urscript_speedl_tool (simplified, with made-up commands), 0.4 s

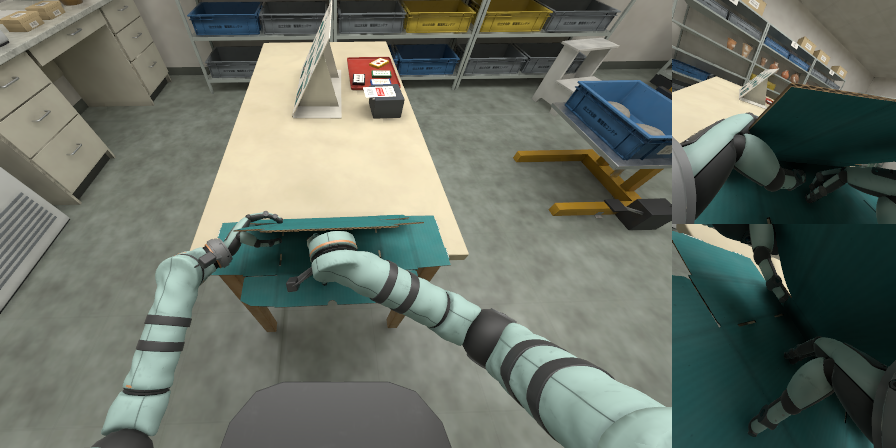R -41 539 285, 1 100 -2, -30 2 95, 81, tips 13 -11 103, 18 89 104, 4 90 105. L -134 478 335, 96 26 12, 8 16 -98, 38, tips 12 -15 104, 18 -64 105, 4 -67 106. Base. Head 0 45. Camera 1334, 0 80 59, 100 0 0

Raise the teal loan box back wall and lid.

right: speedl(in_tool([0.000, 0.000, 0.000, 0.00, 0.00, 0.00]), a=5)
right: rq_move(0)
right: set_thumb([0.000, 0.000, 0.000])
right: set_index([0.000, 0.000, 0.000])
right: set_middle([0.000, -0.003, 0.001])
left: speedl(in_tool([0.000, 0.000, 0.000, 0.00, 0.00, 0.00]), a=5)
left: rq_move(147)
left: set_thumb([0.000, 0.000, 0.000])
left: set_index([0.000, 0.000, 0.000])
left: set_middle([0.001, 0.006, -0.003])
set_base([0.000, 0.000, 0.000])
set_head([0.00, 0.00])
